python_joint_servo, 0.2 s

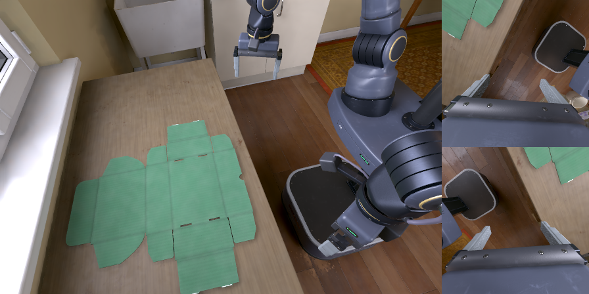R joints -15 18 -15 99 -17 64 -57, 441 -246 162, 0 0 -100, 91 -42 0, 110. L joints 16 17 20 100 -28 68 -50, 434 259 163, 0 -1 -100, -91 -43 0, 110. Torso joints 477. Base. Camera 673 332 612, -10 -58 -81, -97 24 -5
right.servo_j([-0.259, 0.308, -0.261, 1.736, -0.298, 1.125, -1.000])
right.gripper.move(0.110)
left.servo_j([0.278, 0.291, 0.357, 1.750, -0.480, 1.183, -0.866])
left.gripper.move(0.110)
torso.move(0.477)
base.move(0.000, 0.000, 0.000)

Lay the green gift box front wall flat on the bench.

finish()
